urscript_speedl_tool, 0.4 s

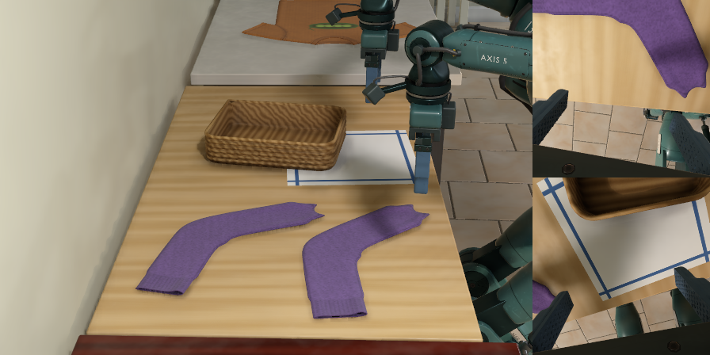R 201 586 1603, 0 100 0, 18 0 98, 110. L 239 598 1247, 0 100 0, 18 0 98, 110. Base. Camera 758, -1 44 90, 100 2 0

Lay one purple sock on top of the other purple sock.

speedl(in_tool([0.000, 0.000, 0.000, 0.00, 0.00, 0.00]), a=5) # right
rq_move(0) # right
speedl(in_tool([0.000, 0.000, 0.000, 0.00, 0.00, 0.00]), a=5) # left
rq_move(0) # left
set_base([0.036, 0.165, -0.069])
